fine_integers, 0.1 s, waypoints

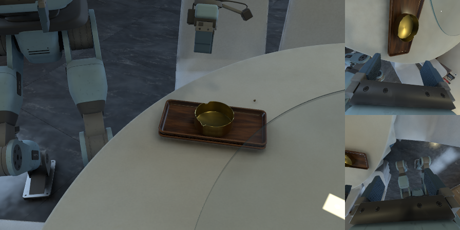R 504 86 343, 0 0 -100, 0 -100 0, 94. L 389 490 187, 49 -17 -86, 80 -30 51, 94. Camera 1198 258 678, -75 14 -65, 18 98 1
50378,8612,34285,31414,0,1,9400,38851,48975,18655,21873,15298,4299,9400

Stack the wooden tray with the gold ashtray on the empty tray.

done
